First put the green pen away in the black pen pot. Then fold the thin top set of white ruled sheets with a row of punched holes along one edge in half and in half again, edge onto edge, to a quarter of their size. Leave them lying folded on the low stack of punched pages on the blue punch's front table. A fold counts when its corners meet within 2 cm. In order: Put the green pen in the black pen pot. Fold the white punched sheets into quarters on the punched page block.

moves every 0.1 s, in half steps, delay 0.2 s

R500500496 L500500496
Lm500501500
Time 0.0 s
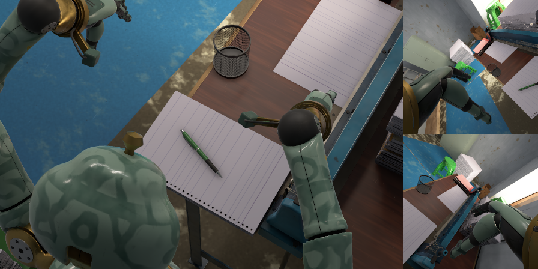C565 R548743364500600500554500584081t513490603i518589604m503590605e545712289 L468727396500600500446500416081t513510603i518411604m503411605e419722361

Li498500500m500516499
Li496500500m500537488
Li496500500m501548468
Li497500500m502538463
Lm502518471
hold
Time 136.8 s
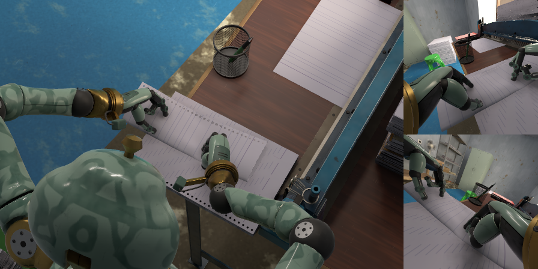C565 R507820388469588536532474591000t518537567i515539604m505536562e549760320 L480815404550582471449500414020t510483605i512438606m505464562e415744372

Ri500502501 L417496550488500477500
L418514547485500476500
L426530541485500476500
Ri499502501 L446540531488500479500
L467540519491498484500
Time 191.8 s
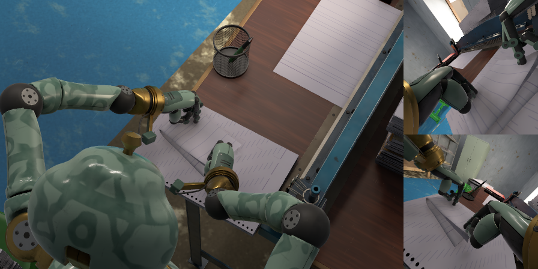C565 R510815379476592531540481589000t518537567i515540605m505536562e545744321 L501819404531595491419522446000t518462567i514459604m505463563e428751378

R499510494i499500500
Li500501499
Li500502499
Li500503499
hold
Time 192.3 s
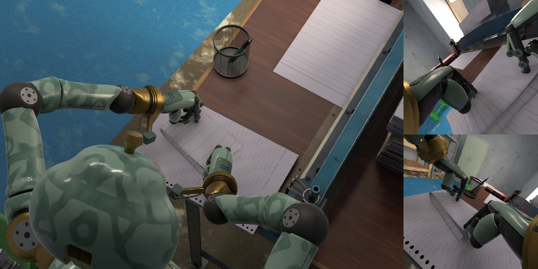C565 R509818379476592531540481589000t518537567i514540605m505536562e544746321 L501819404531595491419522446000t518462567i514459604m505463563e428751378

Li501504499
Li501504498
R500500496 Li501504498
R499500494i500501500 Li500502499
hold
Li500501499
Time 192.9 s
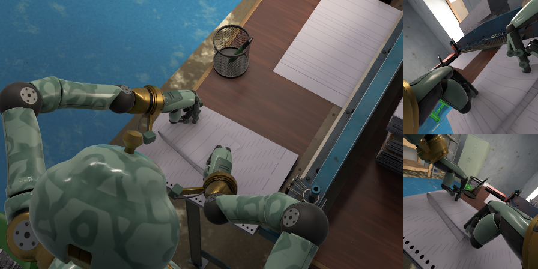C565 R509818378476592531540481589000t518537567i514540604m505536562e545746321 L501819404531595491419522446000t518462567i515464603m505463563e428751378

Ri499502501 Li500502499
Ri499501500
Ri499503501 Li500502499
R501502497 Li500502499
R501506497 Li500502499
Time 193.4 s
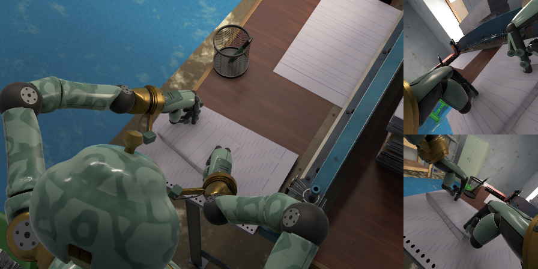C565 R509818378476592531540481589000t518537567i515540604m505536562e544746321 L501819404531595491419522446000t518462567i515465602m505463563e428751378

R501510497 L500496496i500502499
R500512496 L498490496i500502499
R500512496 L495478494502498499500i500502499
Ri499500500 L489462490i500502499
R501508497 L471462484i499497502
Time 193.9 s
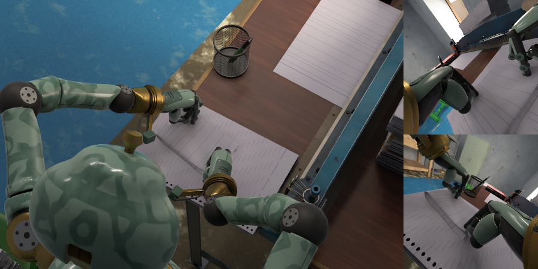C565 R509820378476592531540480589000t518537567i514541605m505536562e545747322 L501817404531595491419522446000t518462567i516467601m505463563e427749377

Ri500499500 L449474479i499493504
L439492472i499493504
L444510472i499495502
L460524478
L479536487
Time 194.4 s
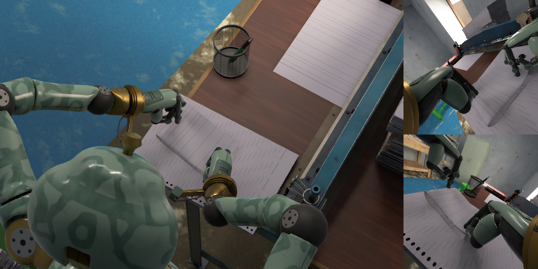C565 R509820378476592531540480589000t518537567i514540605m505536562e545747322 L489811399532594492419523445000t518462567i515461604m505463563e414744372

L491540495
L497532499
L499524498
L499522498
Ri500499500 L499522498501500502500
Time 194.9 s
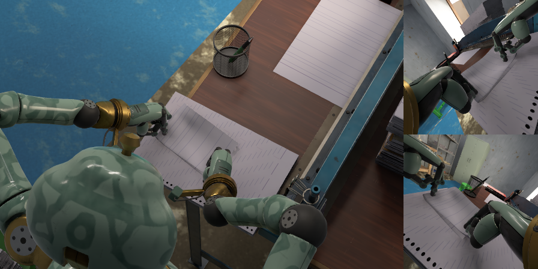C565 R509820378476592531540480589000t518537567i514541605m505536562e545748322 L485819397532594492419523446000t518462567i515461604m505463563e411752372

R500510500 L499522498
Ri500497499 Li500498501
hold
hold
L500520500
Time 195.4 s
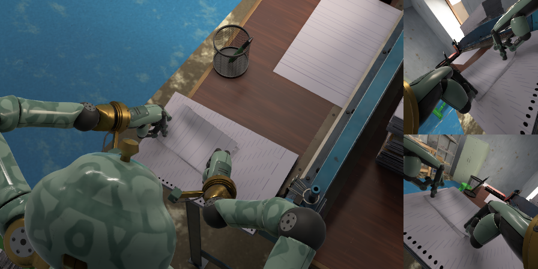C565 R509820378476592532540480589000t518537567i514541605m505536562e544748322 L485820397532594493419524446000t518462567i515460605m505463563e411753372

Ri500497499
hold
Li499498500
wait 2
Ri500497499 Li500501500
R500508500
hold
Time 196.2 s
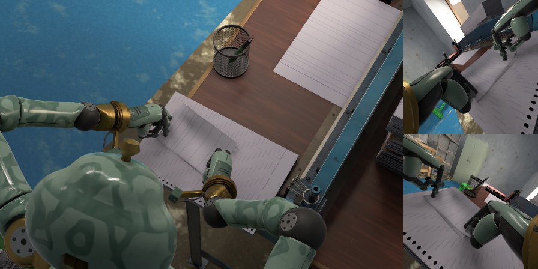C565 R509820378476592532540480589000t518537567i514541605m505536562e544748322 L485820397532594493419524446000t518462567i515460604m505463563e411753372

Ri500497499 Li499498501
hold
L497512499
L500500500497500503500
Ri500497499 L502486499
L499472494498500501500
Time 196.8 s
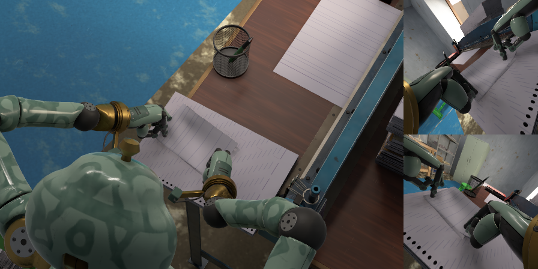C565 R509820378476592532540480589000t518537567i514540605m505536562e544748322 L484819397532595493419523446000t518462567i514460605m505463563e412751372

Ri500499499 L497480488498500501500
L497506488
Ri500501500 L498524495i499500500
L498528496i500501500
L500522496
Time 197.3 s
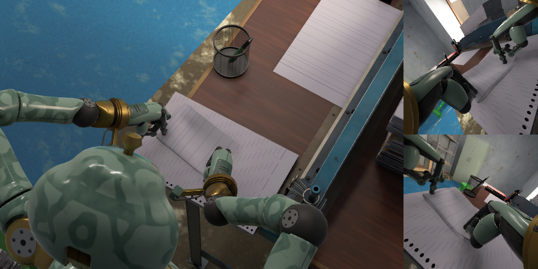C565 R509820379476592531540480589000t518537567i515538604m505536562e544747322 L484818396531595491419521446000t518462567i514459605m505463563e411750371

L498520496
L499522498
hold
L499510498
L499492498
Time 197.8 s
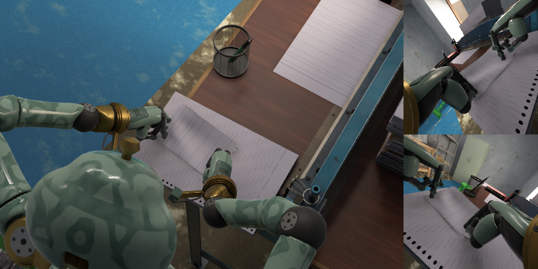C565 R509820378476592532540480589000t518537567i515540604m505536562e544748322 L484820396532594492419523446000t518462567i514459605m505463563e411752372

Ri500498500 L506478508
L513468520
L515480524
Ri499502501 L510510517
Ri499502501 L503528507
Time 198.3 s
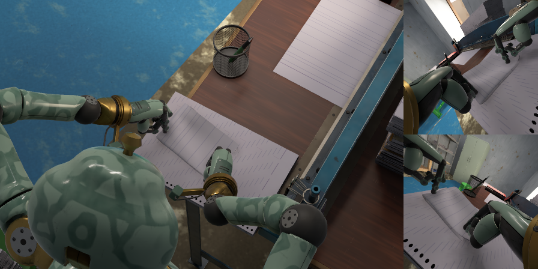C565 R509820379476592531540480589000t518537567i515537603m505536562e545747322 L486815399531595491419521446000t518462567i515460604m505463563e415746372

Ri499502501 L501528502i500499500
Ri499503501 L500524500
L499526498
L499526498i500499501
hold
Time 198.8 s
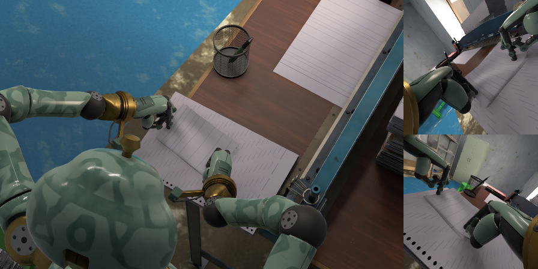C565 R509820378476592531540480589000t518537567i514540605m505536562e544748322 L487819401532595492419522446000t518462567i515461604m505463563e416752374

L497524499
Li499497501
hold
Li499496501
Li499496501
hold
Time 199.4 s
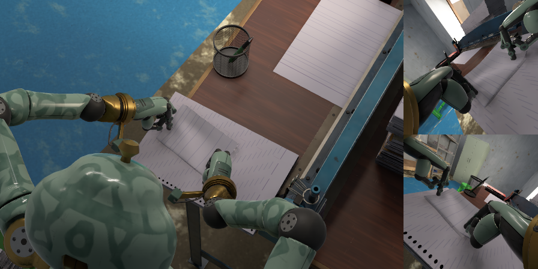C565 R509820378476592532540480589000t518537567i514541605m505536562e544748322 L487819401532594492419523446000t518462567i515461604m505463563e416752374

hold
L498510501
L501496502
L510478509499500503500
L515464515i499498500
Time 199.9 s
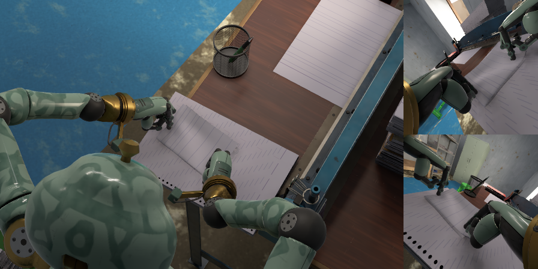C565 R509820378476592531540480589000t518537567i515539604m505536562e544748322 L487819401531595491419522446000t518462567i514459604m505463563e416751374

L518480516i500500499
Ri499505501 L520506515i500501500
L512524508i500499501
Ri499504501 L503530501i500501500
L499528498i500501500
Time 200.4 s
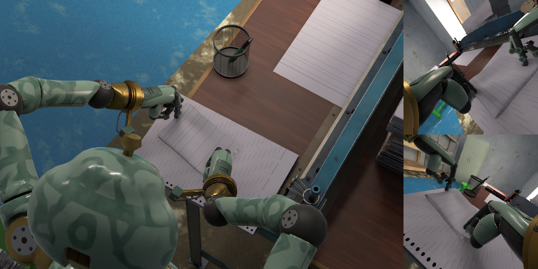C565 R509820378476592531540480589000t518537567i515538604m505536562e544748322 L491817406530595491419521446000t518462567i514459605m505463563e421748376

L498528496i500502500
Ri499505501 L500524496
L498524496
Ri499505501 L499522498
L499516498i500501500
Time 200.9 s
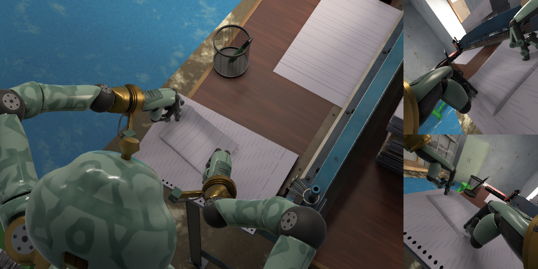C565 R509820378476592531540480589000t518537567i515540604m505536562e544748322 L491820406532595492419522446000t518462567i514460605m505463563e421752376

L501496497
Ri498505501 L505474502
L515468513
Ri498506502 L522478521
L518504516i500499500
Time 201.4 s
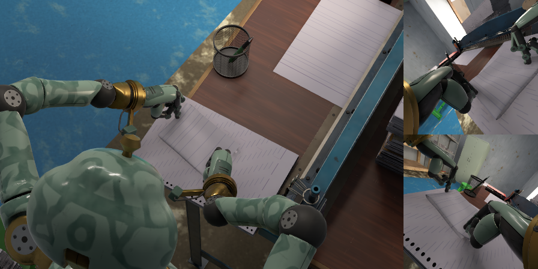C565 R509820378476592531540480589000t518537567i515538604m505536562e544748322 L492816408530595491419521446000t518462567i515461604m505463563e423747376

L510526507
Ri498506502 L501532502
L499528498
Ri498506502 L501526497i499497501
L501524497i500499500
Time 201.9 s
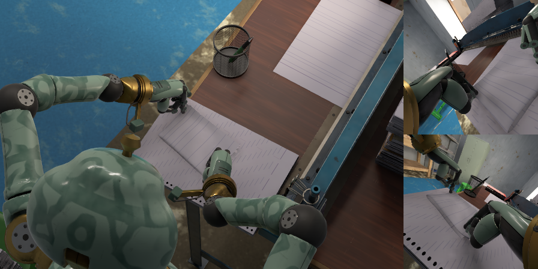C565 R509820378476592531540480589000t518537567i514540605m505536562e544747322 L495820410531595491419521446000t518463567i515462604m505463563e427752378

Ri499504501
L501524497i499497501
Ri499501500 Li499494502
hold
Ri499500500 Li499496501
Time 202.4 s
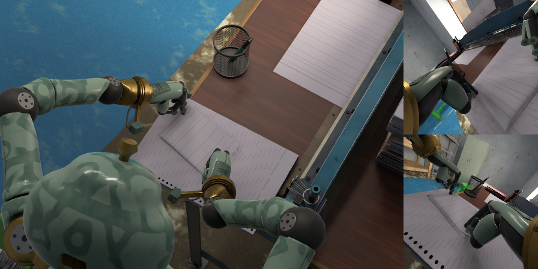C565 R509820378476592532540480589000t518537567i514543605m505536562e544748322 L495820410532594492419522446000t518463567i515462604m505463563e427753378

Ri500499500 Li499495501
Ri500498499
Li499496501
Ri500498499 Li499496501
Ri500496499
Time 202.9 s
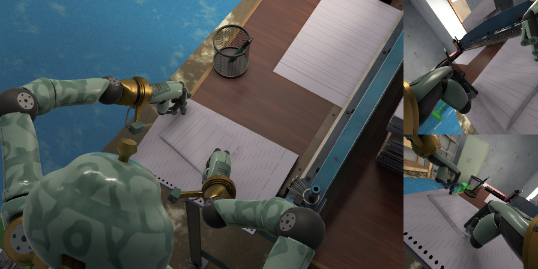C565 R509820378476592532540480589000t518537567i514543605m505536562e544748322 L495820410532594492419522446000t518463567i515462604m505463563e427753378

R503504501
R503498501 L501522497
R503486501 L501520497
R503472501 L501516497i499495502
R500458500 L500506496
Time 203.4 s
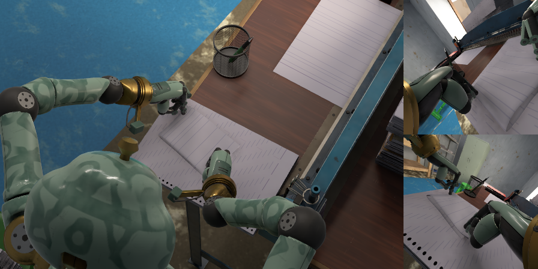C565 R509818378476592531540480589000t518537567i515539604m505536562e544746321 L495820411531595491419522446000t518463567i515463603m505463563e427753378

R499452498i500501500 L500492496i499493502
R498454490 L498472496501500502500i499492502
R496458482 L497452497i499492502
R495464474 L486442498i499495501
R493470470i500501500 L474444501i500501500
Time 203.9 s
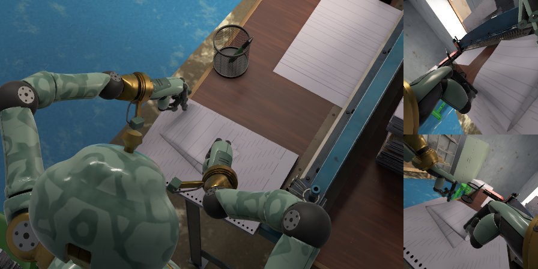C565 R509807377476592531540481589000t518537567i515538604m505536562e544735317 L495815411530595491419521446000t518463567i514458605m505463563e426747377

R494480476 L472458506
R496488486i500501500 L478474505
R499496494i499503501 L488490503i500501500
hold
hold
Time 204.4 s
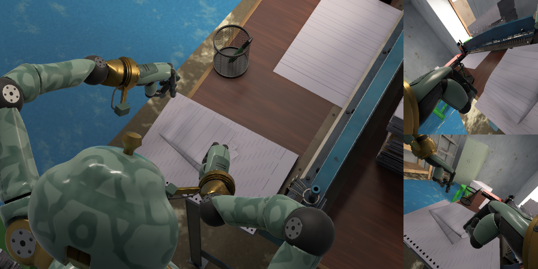C565 R507801373476592531540480589000t518537567i515538604m505536562e544730314 L489805413530595491419521446000t518462567i514459605m505463563e423739373

hold
hold
hold
R500500496 L498498496
hold
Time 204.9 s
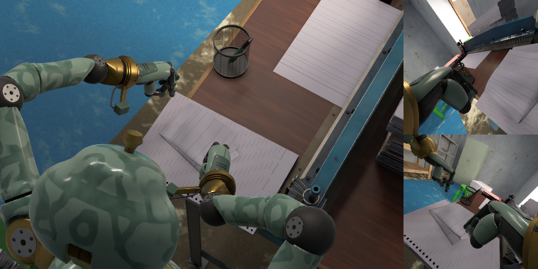C565 R508801373476592531540481589000t518537567i515539604m505536562e544730314 L489805413530595491419521446000t518462567i515460604m505463563e423739373

hold
hold
hold
hold
hold
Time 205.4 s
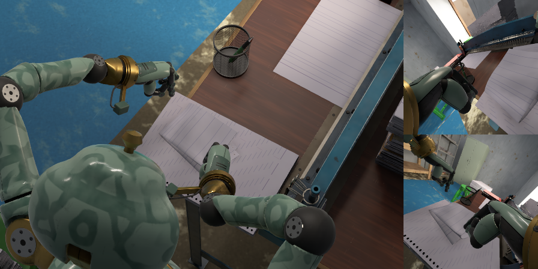C565 R508801373476592531540481589000t518537567i515539604m505536562e544730314 L489805413530595491419521446000t518462567i515460604m505463563e423739373

R506504493502502504500 L503500481
R513510485507502510500 L505502467
R521516478512504517500 L509504452502500499500
R524520476513506520500 L513508440
R523526477512506523500 L511506441501500497500
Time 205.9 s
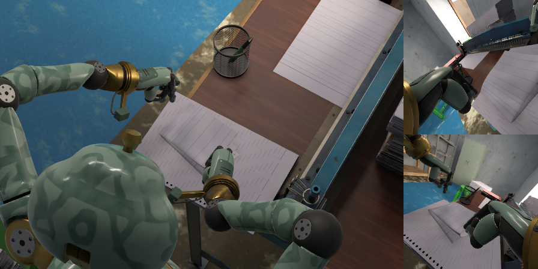C565 R510803371470589535543480588000t518537567i515539604m505536562e550735313 L490806407530595492419521446000t518462567i515460604m505463563e421739372

R516530482512504521500 L507506451
R505540498510504517500 L504504470
R493548510508504514500 L501502487
R488544516506502508500 L500500496
R481532517504500505500
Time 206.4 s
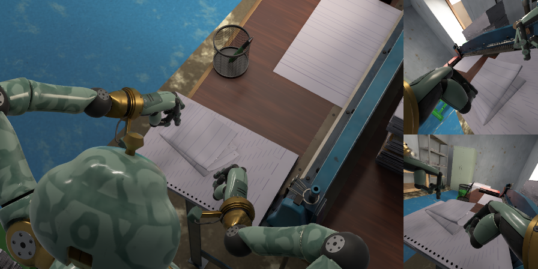C565 R512813369457578546551479583000t518537567i515539604m505536562e559751311 L492807397532595492419523446000t518462567i515460604m505463563e417740371

R481524517
R484520514
R489518509
R494516505
R497512499
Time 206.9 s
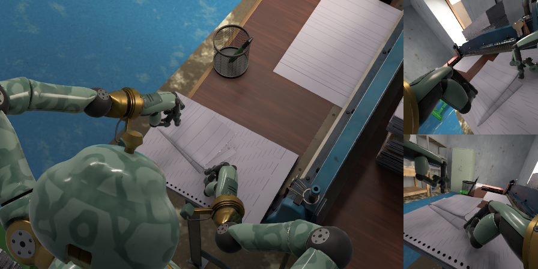C565 R508820374455576547552479583000t518537567i515539604m505536562e555759316 L492807397532595492419522446000t518462567i515460604m505463563e418740371

R501510497
hold
hold
hold
hold
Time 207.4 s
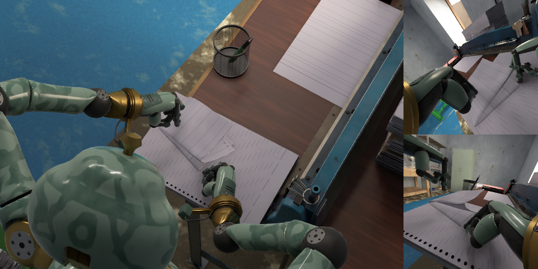C565 R507821374455576547551478583000t518537567i515540604m505536562e554760316 L492807397532595492419523446000t518462567i515460604m505463563e418740372

Ri500502501
L500500500
hold
hold
Ri499502501
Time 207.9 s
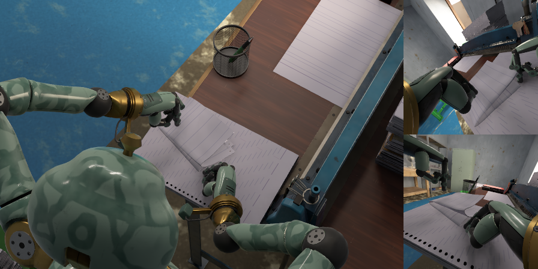C565 R508821374455576547552479583000t518537567i515540604m505536562e554760316 L492807397532595492419522446000t518462567i515460604m505463563e418740372

hold
hold
Ri499503501
hold
L501500497
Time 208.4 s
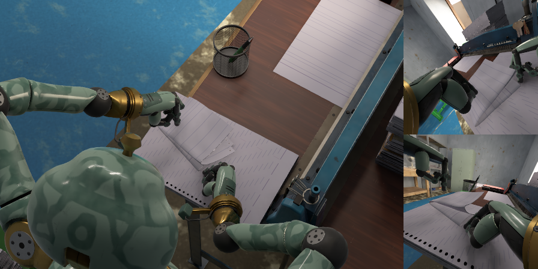C565 R508821375455576547551479583000t518537567i515539604m505536562e554760316 L492807397532595492419522446000t518462567i515460604m505463563e418740372

hold
hold
Ri499503501
hold
hold
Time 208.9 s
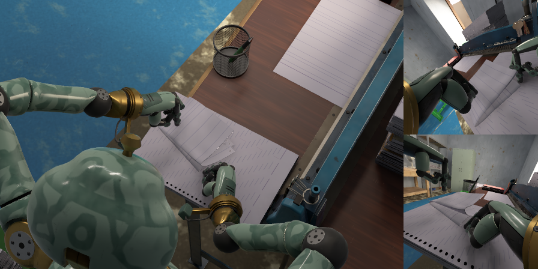C565 R507821374455576547551479583000t518537567i514540604m505536562e554760316 L492807397532595492419522446000t518462567i515460604m505463563e418740372

R505500491 L505500502
R511490486497502499500e515494489 L510498509
R520472480e522480479 L515496513
R521458473i500499500e523462477 L518496516
R513452479495500494500i500498499 L519498518
